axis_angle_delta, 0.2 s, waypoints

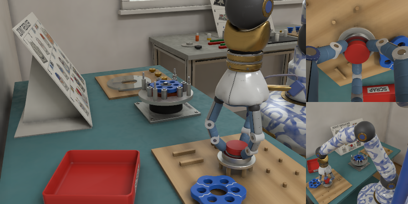R 436 205 63, 1 0 -100, 87 50 1, 35, tips 0 -25 146, 22 12 146, -23 13 147. Base. Camera 758 666 361, -30 -88 -36, -94 33 -3

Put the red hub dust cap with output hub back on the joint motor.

position: 0.0 0.0 0.5; gripper: 2.1; thumb: 0.0 1.0 -0.4; index: -1.1 -0.6 -0.5; middle: 1.2 -0.6 -0.5
